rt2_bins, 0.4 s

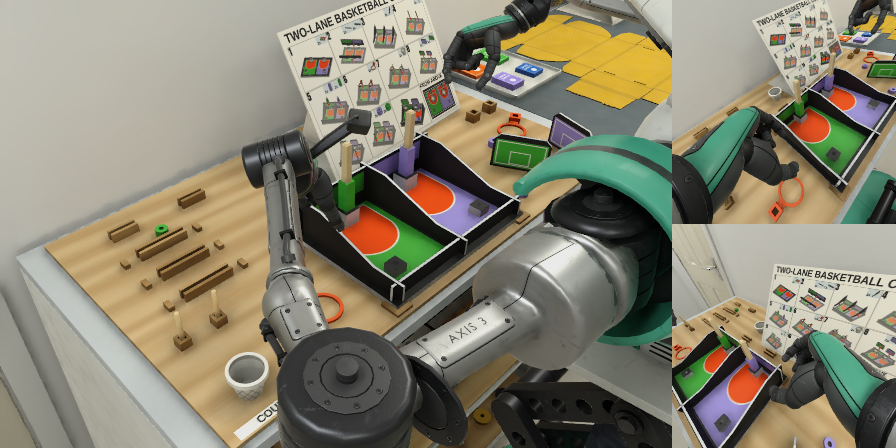R 502 -214 196, -22 60 -77, 94 34 0, 28, tips 15 17 124, 15 76 125, 6 44 74, -10 40 66, -22 40 59. L 414 209 165, -17 -38 -91, -91 42 -1, 28, tips 15 -17 124, 15 -77 125, 7 -44 74, -10 -40 66, -21 -39 60. Base. Camera -109 700 707, 57 -54 -62, -69 -72 0

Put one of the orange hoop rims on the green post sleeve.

0 128 128 128 128 128 128 181 128 128 128 128 128 128 128 128 128 128 128 128 128 128 128 118 172 103 129 129 175 181 128 128 128 128 128 128 128 128 128 128 128 128 128 128 128 128 128 128
